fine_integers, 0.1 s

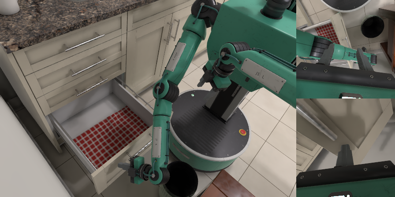R 677 -114 414, 30 -82 -49, 45 58 -68, 0. L 329 -18 782, 4 -17 -99, 47 88 -13, 55. Camera 911 163 1353, -51 -40 -76, -71 70 11
67716,-11362,41448,3775,23239,-11953,0,32882,-1750,78152,7260,29624,-2320,5538

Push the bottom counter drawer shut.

67777,-12042,41528,3778,23237,-11952,0,32887,-1754,78151,7266,29628,-2303,5538
